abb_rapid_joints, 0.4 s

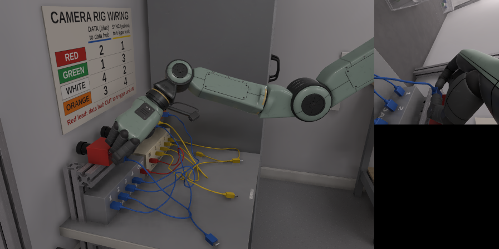R joints -32 47 59 36 -67 -88, 705 518 167, 49 25 -83, -30 95 11, 4, tips 22 39 128, 24 70 131, 8 54 76, -13 52 67. Torso joints 631. Camera 196 963 512, 53 -77 -36, -83 -56 0
MoveAbsJ [-31.7,47.3,59.1,36.2,-66.6,-87.7], vmax, fine, tool0;
g_MoveTo 3.8;
Set_thumb [22.0,39.4,128.1];
Set_index [24.1,70.5,131.2];
Set_middle [7.8,54.1,75.7];
Set_ring [-13.4,52.2,67.4];
Set_torso [630.8];

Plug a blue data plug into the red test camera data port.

MoveAbsJ [-31.6,47.2,59.1,36.3,-66.6,-87.8], vmax, fine, tool0;
g_MoveTo 0.0;
Set_thumb [22.3,44.8,126.2];
Set_index [25.1,64.6,128.1];
Set_middle [7.8,54.0,75.9];
Set_ring [-13.4,51.6,67.3];
